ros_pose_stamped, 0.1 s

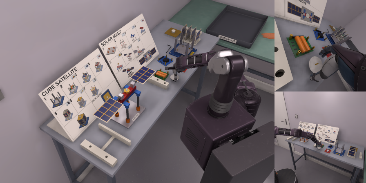R 636 -268 39, 0 0 -100, 87 -50 0, 67, tips 13 0 104, 20 79 105, 6 79 105, -9 34 56, -18 33 50. Base. Camera -309 470 1099, 62 -32 -71, -45 -89 0
pose: {position: {x: 0.6358, y: -0.2681, z: 0.0386}, orientation: {x: -0.866, y: -0.500, z: 0.001, w: 0.001}}
gripper: {position: 0.0665}
thumb: {thumb_x: 0.0130, thumb_y: -0.0002, thumb_z: 0.1041}
index: {index_x: 0.0197, index_y: 0.0791, index_z: 0.1053}
middle: {middle_x: 0.0057, middle_y: 0.0788, middle_z: 0.1048}
ring: {ring_x: -0.0086, ring_y: 0.0339, ring_z: 0.0556}
little: {little_x: -0.0181, little_y: 0.0327, little_z: 0.0497}
base: {forward: 0.0000, left: 0.0000, turn_left: 0.000}

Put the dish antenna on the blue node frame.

pose: {position: {x: 0.6361, y: -0.2688, z: 0.0173}, orientation: {x: -0.867, y: -0.498, z: 0.002, w: -0.002}}
gripper: {position: 0.0549}
thumb: {thumb_x: 0.0130, thumb_y: 0.0068, thumb_z: 0.1041}
index: {index_x: 0.0198, index_y: 0.0741, index_z: 0.1053}
middle: {middle_x: 0.0057, middle_y: 0.0728, middle_z: 0.1048}
ring: {ring_x: -0.0086, ring_y: 0.0339, ring_z: 0.0558}
little: {little_x: -0.0179, little_y: 0.0327, little_z: 0.0497}
base: {forward: 0.0000, left: -0.0001, turn_left: 0.000}
